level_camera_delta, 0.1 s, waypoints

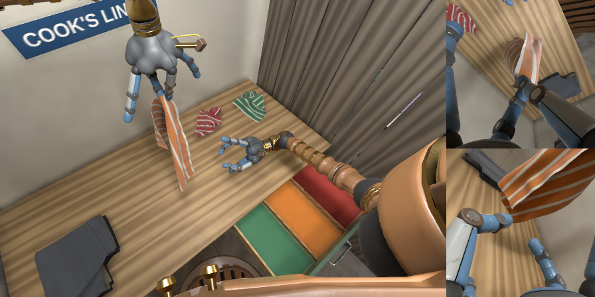R 4 829 481, -96 13 -26, -26 0 96, 44, tips 0 -31 179, 146 0 157, 0 33 179, -146 0 157. L -160 436 465, 0 100 0, 73 0 -68, 0, tips 0 4 181, 116 0 177, -14 -3 179, -126 0 173. Base. Head -15 57. Camera 1876, 0 84 54, 100 0 0

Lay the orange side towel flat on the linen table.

R476505497500488501496t500501500i499500500m500499500r499500500 L500499499500501500501t500487493i502500500m514514492r498500498 B500500500 E498500
